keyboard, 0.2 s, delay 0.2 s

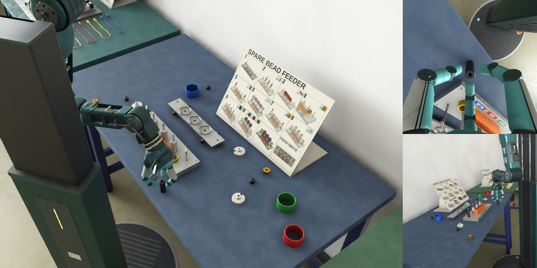R -144 1022 865, 0 100 0, -82 0 58, 36, tips 0 -25 153, 23 13 152, -23 13 153. Base. Camera 1078, -1 69 73, 100 1 0

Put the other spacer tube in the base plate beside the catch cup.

> f1 x15 thumb 0 3 0 index -2 -1 0 middle 4 -1 0
